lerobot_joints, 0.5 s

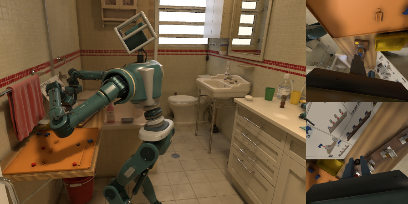R joints 81 7 -76 70 -113 95 72, 555 -1 131, 17 -3 -98, -20 -98 -1, 19. L joints 41 52 -34 114 91 -86 -38, 419 166 140, 5 -57 -82, 100 9 0, 0. Torso joints 356. Base. Camera -494 1120 590, 35 -89 -30, -93 -37 2
{"right_j1.pos": 80.6, "right_j2.pos": 6.5, "right_j3.pos": -76.0, "right_j4.pos": 69.6, "right_j5.pos": -112.9, "right_j6.pos": 95.1, "right_j7.pos": 71.5, "right_grip.pos": 17, "left_j1.pos": 40.9, "left_j2.pos": 51.6, "left_j3.pos": -33.7, "left_j4.pos": 114.2, "left_j5.pos": 90.8, "left_j6.pos": -85.7, "left_j7.pos": -37.6, "left_grip.pos": 0, "t1.pos": 356.5, "forward.pos": 0.0, "left.pos": 0.0, "turn_left.pos": 0.0}

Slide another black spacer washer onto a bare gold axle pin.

{"right_j1.pos": 80.7, "right_j2.pos": 6.5, "right_j3.pos": -76.1, "right_j4.pos": 69.6, "right_j5.pos": -113.0, "right_j6.pos": 95.2, "right_j7.pos": 71.6, "right_grip.pos": 15, "left_j1.pos": 40.9, "left_j2.pos": 51.6, "left_j3.pos": -33.6, "left_j4.pos": 114.3, "left_j5.pos": 90.8, "left_j6.pos": -85.6, "left_j7.pos": -37.6, "left_grip.pos": 0, "t1.pos": 356.4, "forward.pos": 2.2, "left.pos": -4.2, "turn_left.pos": -0.3}
